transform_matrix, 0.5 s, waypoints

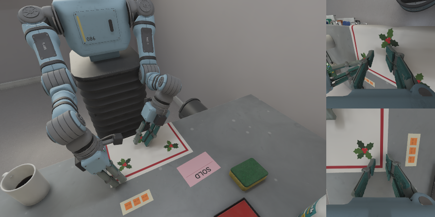R 557 -104 23, 9 26 -96, 100 0 9, 27. L 462 17 28, 3 -52 -85, -4 85 -52, 35. Camera 867 -75 504, -71 32 -63, 43 90 -3
right matrix: -0.022 0.996 0.085 0.557 0.965 -0.001 0.261 -0.104 0.260 0.088 -0.962 0.023; gripper: 0.027
left matrix: -0.999 -0.040 0.030 0.462 -0.050 0.852 -0.521 0.017 -0.005 -0.522 -0.853 0.028; gripper: 0.035

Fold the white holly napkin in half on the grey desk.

right matrix: -0.043 0.986 0.163 0.548 0.965 -0.001 0.263 -0.103 0.259 0.169 -0.951 0.017; gripper: 0.008
left matrix: -0.979 0.205 -0.008 0.470 0.184 0.857 -0.482 0.027 -0.092 -0.473 -0.876 0.050; gripper: 0.036
